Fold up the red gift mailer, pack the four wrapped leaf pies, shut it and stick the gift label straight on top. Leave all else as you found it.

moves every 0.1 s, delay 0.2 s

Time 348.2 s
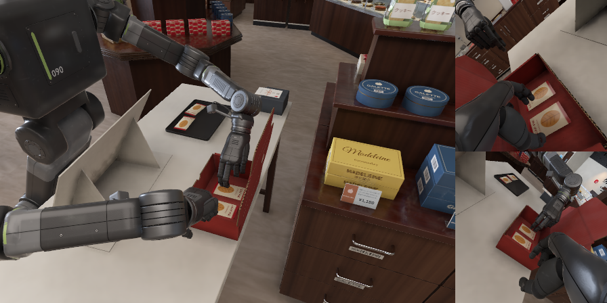C538 R481630349503599510532489594025t515519624i515574625m506544575r490540566l478539560e398579310 L502643406499600500533500594064t515493624i524414625m507414625r490460566l478461560e470589491

L527468526497485492500
L526471528496483492500
L521475529496483493500
L517477529496483494500e493490533
L513480531496483495500e491490534
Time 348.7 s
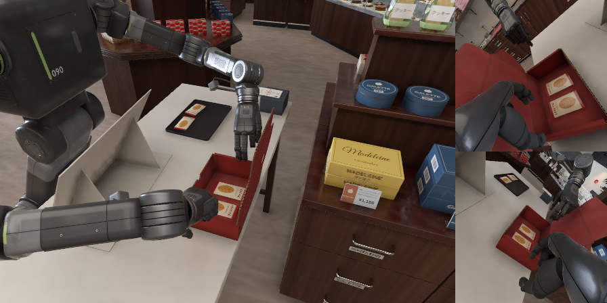C538 R481630349503599510532489594025t515519624i515574625m506544575r490540566l478539560e398579310 L514626416511599496510503599064t515493624i524414625m507414625r490460566l478461560e471583504

L509482532495483495500
L504485535495483496500
L499487536495483497500
L494491537495482499500
L489495538495482500500
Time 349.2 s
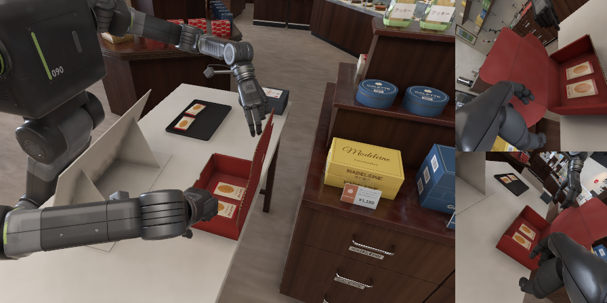C538 R481630349503599510532489594025t515519624i515574625m506544575r490540566l478539560e398579310 L520616433521597493480512597064t515493624i524414625m507414625r490460566l478461560e466579523

L484499540495482501500
L478502542496482502500
L472504542496483503500
L468506541496483503500
L466510540497484504500
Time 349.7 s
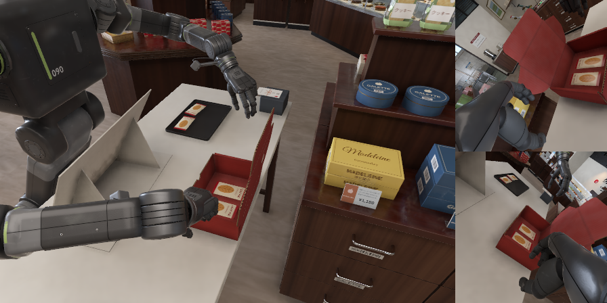C538 R481630349503599510532489594025t515519624i515574625m506544575r490540566l478539560e399579310 L513615454523597492449519584064t515493624i524414625m507414625r490460566l478461560e451574543

L464514539498485505500
L463515537498485506500
L462514535498486506500
L461513533499487506500
L460515533500488506500
